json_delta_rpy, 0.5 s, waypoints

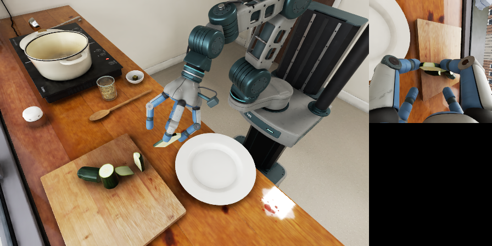R 595 -34 173, 60 15 -79, 60 -74 31, 75, tips 0 -41 157, 40 0 158, 0 53 158, -53 0 158. Camera 820 282 646, -44 -49 -75, -77 64 4

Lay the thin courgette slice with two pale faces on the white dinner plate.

{"arm": {"position": {"x": -27.8, "y": 36.0, "z": -4.6}, "rotation": {"roll": -28.7, "pitch": -0.4, "yaw": 45.1}, "grip": 0.45, "thumb": {"thumb_x": 0.0, "thumb_y": 2.4, "thumb_z": -0.6}, "index": {"index_x": -4.1, "index_y": 0.0, "index_z": -0.8}, "middle": {"middle_x": 0.0, "middle_y": 0.3, "middle_z": 0.0}, "ring": {"ring_x": -0.3, "ring_y": 0.0, "ring_z": 0.0}}}
